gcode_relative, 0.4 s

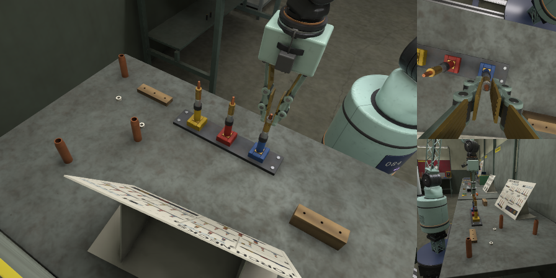R 79 -506 186, 0 0 -100, 65 76 0, 16. Base. Camera 545 -819 699, -62 20 -76, 23 97 6

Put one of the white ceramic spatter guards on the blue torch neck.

G91 G1 X-0.2 Y0.1 Z0.4 A-0.1 B0.1 C0.0 S31.8
